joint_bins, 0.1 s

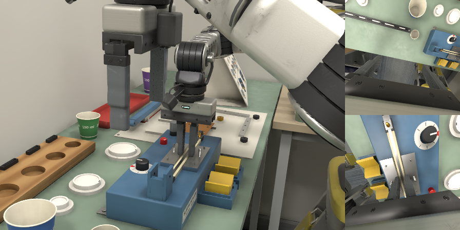R joints 80 10 -89 105 -100 92 5, 336 37 902, 0 0 -100, 100 0 0, 14. L joints 158 85 -127 116 -71 115 -147, 302 394 1112, 0 0 -100, 0 -100 0, 110. Torso joints 405. Base. Camera 122 837 1261, 28 -90 -32, -95 -31 4

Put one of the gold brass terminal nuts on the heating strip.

129 128 130 129 130 129 128 46 128 128 128 128 128 128 128 255 128 128 128 128
